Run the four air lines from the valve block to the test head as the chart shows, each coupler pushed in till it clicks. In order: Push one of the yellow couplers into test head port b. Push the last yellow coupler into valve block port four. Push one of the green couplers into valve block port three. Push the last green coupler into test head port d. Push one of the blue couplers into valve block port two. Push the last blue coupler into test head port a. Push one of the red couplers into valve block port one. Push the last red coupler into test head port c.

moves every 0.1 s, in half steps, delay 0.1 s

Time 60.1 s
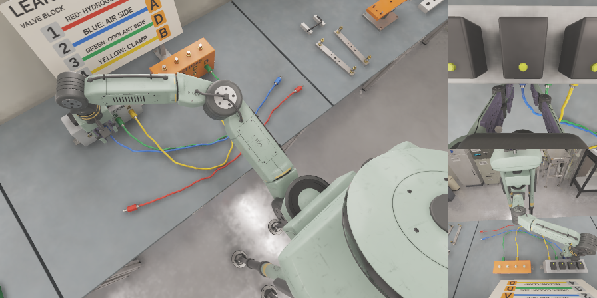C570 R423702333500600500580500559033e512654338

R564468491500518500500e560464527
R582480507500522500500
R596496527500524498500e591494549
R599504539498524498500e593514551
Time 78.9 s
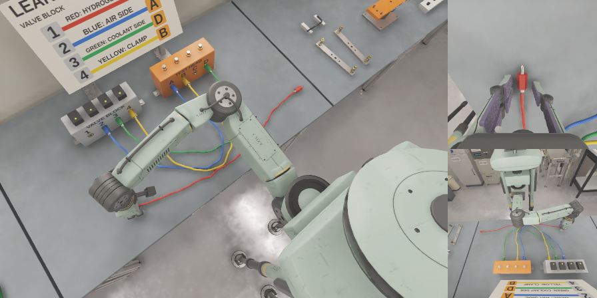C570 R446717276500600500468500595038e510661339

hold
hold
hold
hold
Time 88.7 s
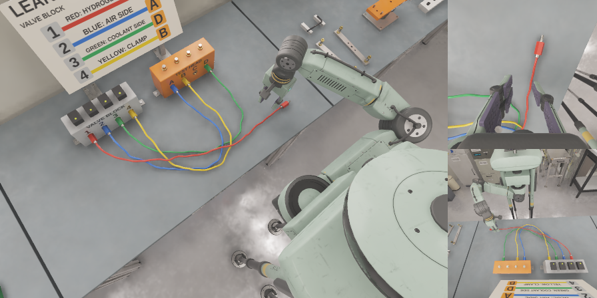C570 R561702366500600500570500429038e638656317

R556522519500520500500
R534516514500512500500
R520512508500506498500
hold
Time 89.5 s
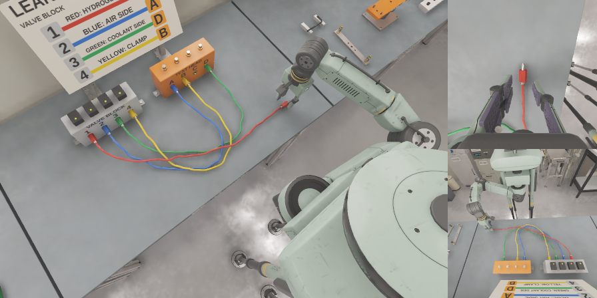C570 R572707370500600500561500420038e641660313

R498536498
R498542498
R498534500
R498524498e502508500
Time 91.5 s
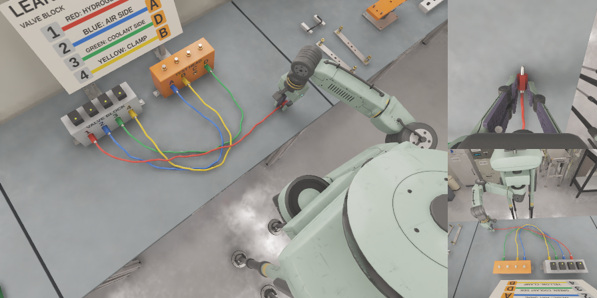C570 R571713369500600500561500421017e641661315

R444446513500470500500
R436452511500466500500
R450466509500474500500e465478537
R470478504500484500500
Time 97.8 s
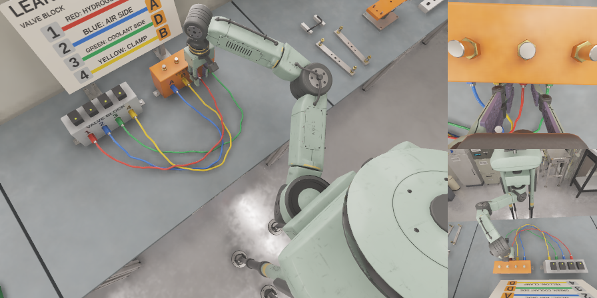C570 R496702388500600500578500562033e580662357

R555444435500500500540e562466477
R559442429500500500540e566470473
R555446431498498500540e556474473
R547454441498498498535
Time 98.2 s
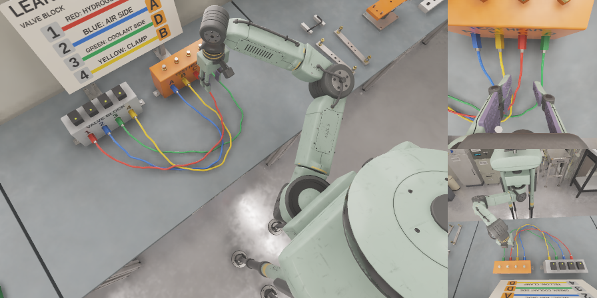C570 R508690374500600501578500563049e593655352

R535466457498500498500
R520480476
hold
hold
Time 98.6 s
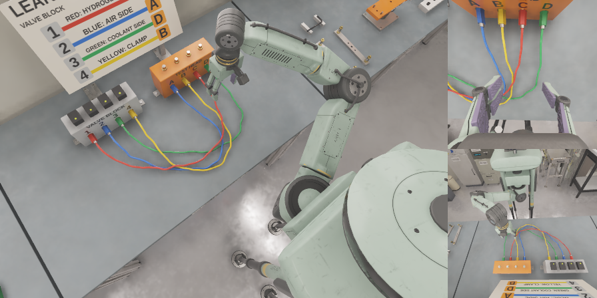C570 R514684366500600500578500563080e598653349

hold
hold
hold
hold
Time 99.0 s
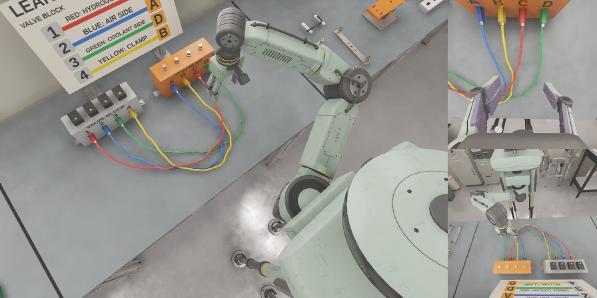C570 R514684366500600500578500563080e597653349

hold
hold
hold
hold
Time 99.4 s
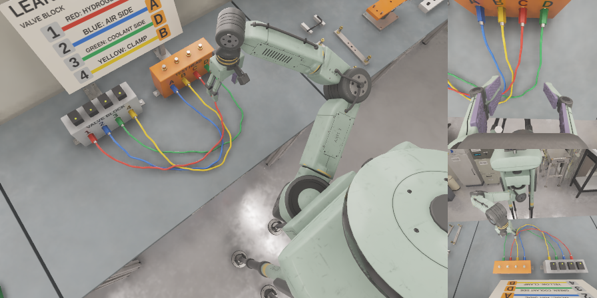C570 R514684366500600500578500563080e597653349

hold
hold
hold
hold
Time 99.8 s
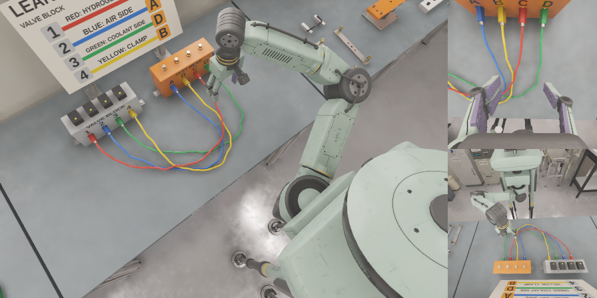C570 R514684366500600500578500563080e597653349

done
